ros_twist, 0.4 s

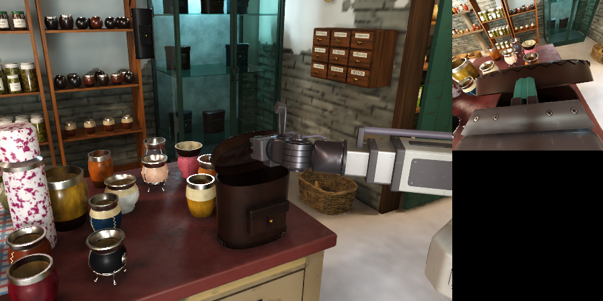R 607 204 293, 96 -26 -14, -26 -97 0, 0. Base. Camera -53 896 616, 70 -62 -34, -66 -75 0

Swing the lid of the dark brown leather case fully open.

twist: {linear: {x: 0.169, y: -0.046, z: 0.034}, angular: {x: -0.07, y: -0.19, z: 0.00}}
gripper: {position: 0.000}
cmd_vel: {linear: {x: 0.000, y: 0.000}, angular: {z: 0.000}}
